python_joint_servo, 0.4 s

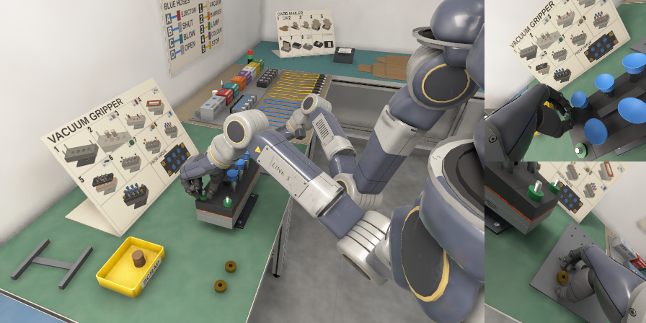R joints -1 18 56 93 17 -84 -61, 430 -411 823, 0 0 -100, 99 11 0, 37, tips 15 21 125, 24 72 126, 7 73 125, -10 40 66, -22 39 60. L joints -74 44 50 83 -48 -76 21, 501 -75 927, 0 0 -100, -100 -5 0, 12, tips 16 -31 125, 24 -58 126, 6 -59 126, -10 -42 58, -22 -41 53. Torso joints 615. Base. Camera 194 401 1411, 32 -75 -57, -92 -40 0
right.servo_j([-0.020, 0.317, 0.975, 1.616, 0.302, -1.474, -1.064])
right.gripper.move(0.037)
right.move_thumb(0.015, 0.021, 0.125)
right.move_index(0.024, 0.072, 0.126)
right.move_middle(0.007, 0.073, 0.125)
right.move_ring(-0.010, 0.040, 0.066)
right.move_little(-0.022, 0.039, 0.060)
left.servo_j([-1.283, 0.765, 0.867, 1.455, -0.837, -1.334, 0.374])
left.gripper.move(0.012)
left.move_thumb(0.016, -0.031, 0.125)
left.move_index(0.024, -0.058, 0.126)
left.move_middle(0.006, -0.059, 0.126)
left.move_ring(-0.010, -0.042, 0.058)
left.move_little(-0.022, -0.041, 0.053)
torso.move(0.615)
base.move(0.000, 0.000, 0.000)

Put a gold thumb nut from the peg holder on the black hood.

right.gripper.move(0.029)
right.move_thumb(0.015, 0.027, 0.125)
right.move_index(0.024, 0.067, 0.126)
right.move_middle(0.007, 0.068, 0.125)
right.move_ring(-0.010, 0.041, 0.066)
right.move_little(-0.021, 0.039, 0.060)
left.servo_j([-1.283, 0.763, 0.868, 1.455, -0.836, -1.331, 0.374])
left.gripper.move(0.000)
left.move_thumb(0.014, -0.037, 0.123)
left.move_index(0.023, -0.056, 0.125)
left.move_middle(0.006, -0.056, 0.124)
left.move_ring(-0.010, -0.043, 0.058)
left.move_little(-0.021, -0.041, 0.053)
